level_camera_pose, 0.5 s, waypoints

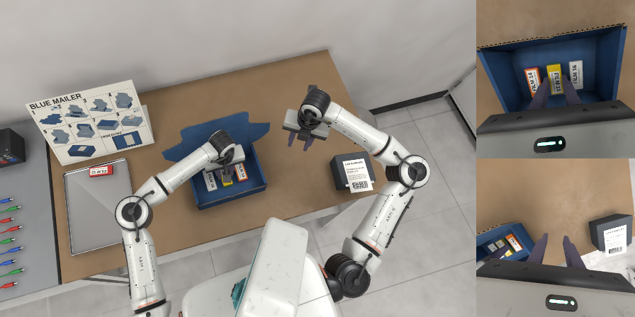R 204 1019 451, 0 100 0, 96 0 -29, 40. L -37 1142 392, 0 100 0, -95 0 -31, 33. Base. Camera 1181, 1 93 37, 100 -1 0
R551755363500600500596500471040 L491785348500600500405500469033 B500500500

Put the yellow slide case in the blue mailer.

L491785348500600500405500469048
